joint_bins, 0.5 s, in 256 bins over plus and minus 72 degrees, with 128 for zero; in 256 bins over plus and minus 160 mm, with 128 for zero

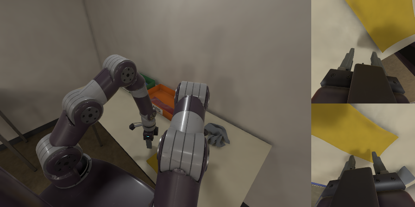R joints -13 42 26 82 0 30 -99, 484 -88 71, 0 0 -100, 93 37 0, 53. L joints -16 45 8 112 0 15 -52, 410 87 71, 0 0 -100, -93 -37 0, 52. Torso joints 801. Base. Camera -16 -210 760, 67 40 -62, 49 -87 -3

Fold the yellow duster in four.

128 118 137 144 128 113 165 129 120 139 124 111 130 138 99 131 128 128 128 128
